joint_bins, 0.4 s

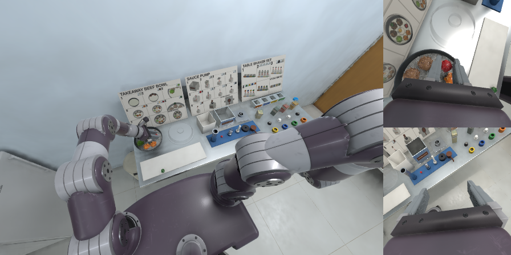R joints 111 7 26 130 78 42 25, 103 -492 301, 58 -32 -75, -48 -88 1, 94. L joints -6 58 30 64 68 41 46, 533 5 104, 9 -62 -78, -99 -15 0, 29. Torso joints 880. Base. Camera 8 -29 884, 52 -21 -83, -38 -92 0

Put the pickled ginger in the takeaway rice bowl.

128 128 128 128 128 128 128 255 128 139 124 119 127 128 130 74 128 128 128 128
